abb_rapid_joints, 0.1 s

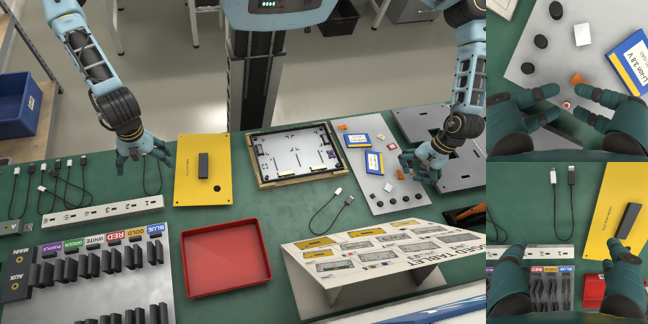R joints 74 92 -98 114 80 -68 -66, 358 -420 941, 0 0 -100, 0 100 0, 112, tips 19 -66 131, 19 66 131, -19 66 131, -19 -66 131. L joints 68 61 -105 75 -79 45 -142, 482 379 828, 12 -20 -97, -86 -51 0, 17, tips 19 16 109, 19 -16 109, -19 -16 109, -19 16 109. Torso joints 800. Base. Camera 801 -273 1631, -49 14 -86, 20 98 5
T_ROB_R: MoveAbsJ [74.0,91.6,-97.6,114.2,80.2,-68.3,-65.5], vmax, fine, tool0;
T_ROB_R: g_MoveTo 111.7;
T_ROB_R: Set_thumb [18.6,-65.9,131.1];
T_ROB_R: Set_index [18.6,65.7,131.2];
T_ROB_R: Set_middle [-18.6,65.7,131.2];
T_ROB_R: Set_ring [-18.6,-65.8,131.2];
T_ROB_L: MoveAbsJ [68.1,61.4,-105.4,75.3,-79.4,44.9,-141.6], vmax, fine, tool0;
T_ROB_L: g_MoveTo 16.6;
T_ROB_L: Set_thumb [18.6,16.5,109.0];
T_ROB_L: Set_index [18.6,-16.4,109.0];
T_ROB_L: Set_middle [-18.6,-16.3,109.1];
T_ROB_L: Set_ring [-18.6,16.4,109.1];
Set_torso [800.0];
Set_base [0.0,0.0,0.0];

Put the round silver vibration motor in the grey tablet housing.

T_ROB_R: Set_thumb [18.6,-65.8,131.2];
T_ROB_R: Set_ring [-18.6,-65.7,131.2];
T_ROB_L: MoveAbsJ [66.4,59.9,-105.3,73.2,-78.8,43.4,-142.6], vmax, fine, tool0;
T_ROB_L: g_MoveTo 16.7;
T_ROB_L: Set_thumb [18.6,16.1,109.0];
T_ROB_L: Set_index [18.6,-16.1,108.9];
T_ROB_L: Set_middle [-18.6,-16.1,108.9];
T_ROB_L: Set_ring [-18.6,16.1,109.0];
Set_base [0.1,0.0,0.0];
